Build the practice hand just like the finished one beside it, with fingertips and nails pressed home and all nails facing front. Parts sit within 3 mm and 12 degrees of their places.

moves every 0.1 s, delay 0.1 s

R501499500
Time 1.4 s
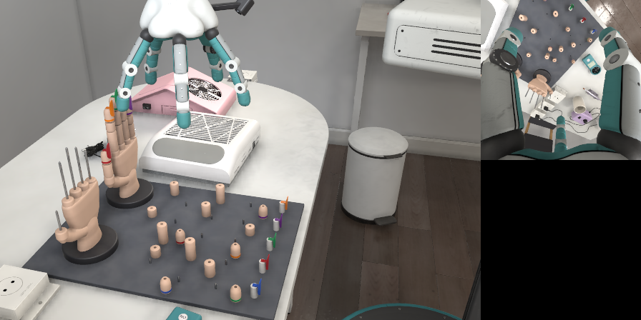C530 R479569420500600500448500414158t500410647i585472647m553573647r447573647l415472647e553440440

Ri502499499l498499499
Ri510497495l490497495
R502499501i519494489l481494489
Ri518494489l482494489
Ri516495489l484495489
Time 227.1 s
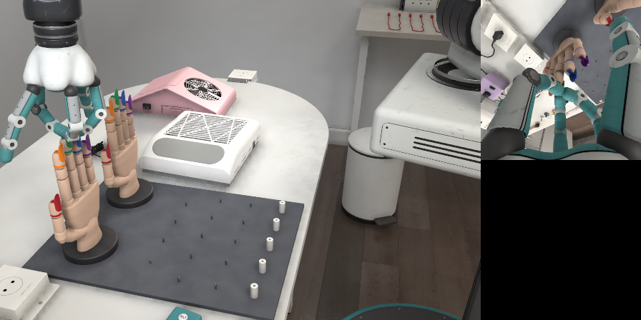C530 R431590424495600494593502462001t500493632i596469641m506507633r494506632l403469641e531496443

Rt500499500m501501500r499501500
Rt500496500m502503500r498503500
Rt500491500i505498497m503505500r496506500l495498497
Rt500489501i507497495m504507500r495508501l492497495
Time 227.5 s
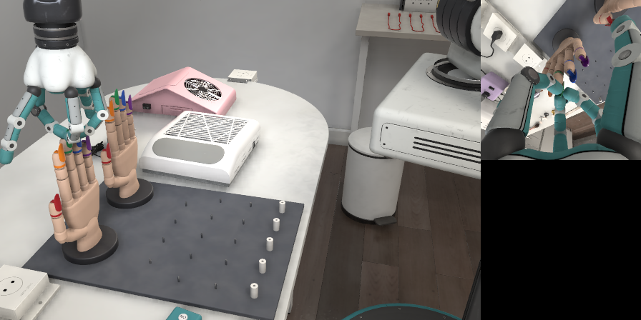C530 R432590424495600494593502463006t500490632i598468640m508509633r492508632l402468640e531496443

Rt500493501i508497495r497506501l491497494
Ri507498495l492497494
Ri506498496l493498494
Ri506498495l495498495
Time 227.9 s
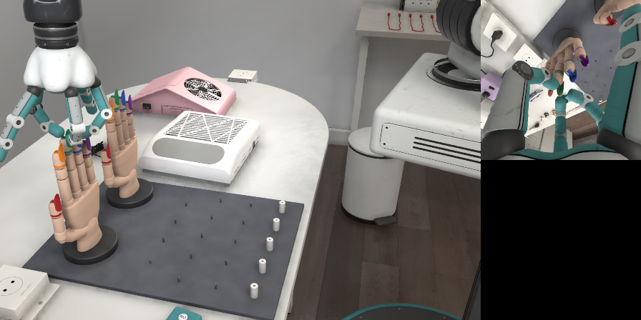C530 R432590424495600494593502463021t500481633i607465634m511515633r489515633l392465633e531496443

Ri505499496l496499497
Ri503499497
hold
hold
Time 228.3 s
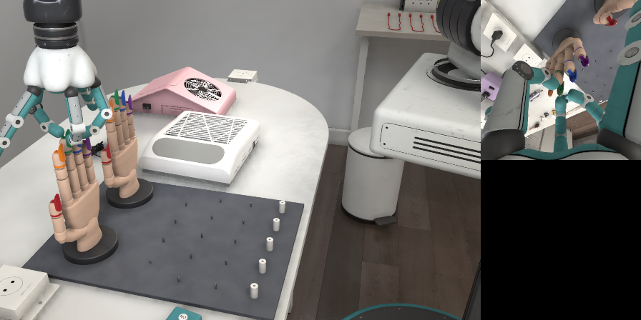C530 R432590424495600494593502463022t500481633i612464630m511515633r489515633l387463629e531496443

R502491501t500497500m502503500r498503500
R502482501t500493500m504506500r496505500
R504471501501500500500t500490500m505508500r495508500
R507463502501500499500t500489500m506509500r494509500
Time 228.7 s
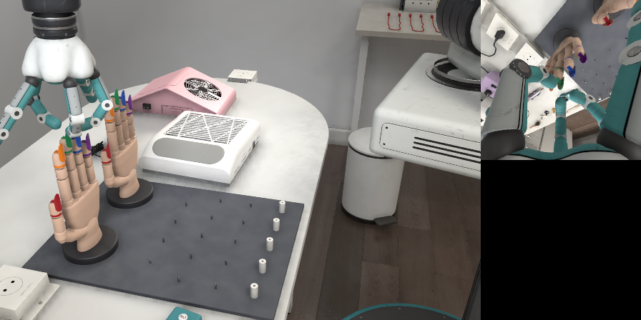C530 R432585424495600494593502462030t500476633i612463629m514519633r486518633l387463629e532495443

R511460502502500498500t500489505m507509505r493510505
R514461503502500498500t500489509m507510509r493510509
R517463503502500498500t500490511m505507509r494509511
R521466504502500498500m504506508r495506508
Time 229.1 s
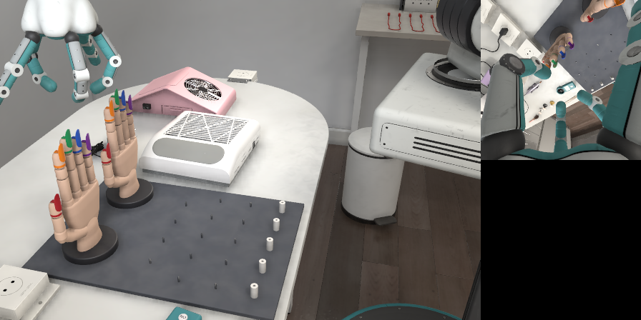C530 R436569425498600496593501463059t500462640i612463629m522530640r478530639l387463629e537489443

R521472504502500498500
R519478503502500499500t500499501
R515486503
R510490502501500499500
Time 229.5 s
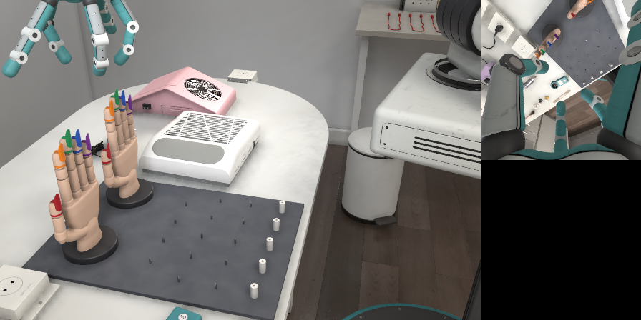C530 R444558426499600499593501462069t500458645i612463629m525534646r474535645l387463629e544482444

R506495501
hold
R502499500
hold
